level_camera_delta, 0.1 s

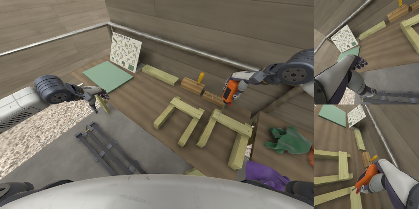R 342 352 344, 1 100 0, -26 1 97, 37, tips 13 17 128, 21 71 129, 2 69 125, -10 42 58, -22 41 53. L -288 436 341, 1 100 -1, -26 0 -97, 82, tips 15 2 125, 21 -95 126, 4 -95 126, -12 -95 122, -28 -94 107. Base. Head 0 52. Camera 683, 1 79 61, 100 -1 0

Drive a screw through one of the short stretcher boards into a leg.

R507500496500500501485t500520498i500492499m501484493r500500500l500500500 L506496496500500501501t500500500i500500500m500500500r500500500l500498499 B474468451 E499500
